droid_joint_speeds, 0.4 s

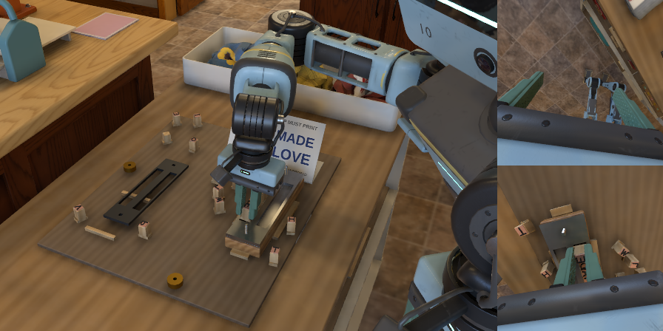R joints 129 57 -94 125 -92 89 17, 443 -250 70, 5 -4 -100, 78 -62 6, 15. L joints 161 59 -87 108 120 -115 57, 415 307 329, 0 0 -100, 0 -100 0, 110. Torso joints 280. Base. Camera 630 496 737, -20 -78 -59, -97 23 2

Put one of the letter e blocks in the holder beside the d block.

[-0.04, 0.01, 0.01, -0.09, 0.07, -0.04, -0.11, 0.92, 0.00, 0.00, 0.00, 0.00, 0.00, 0.00, 0.00, 0.00, 0.000, 0.000, 0.000, 0.000]
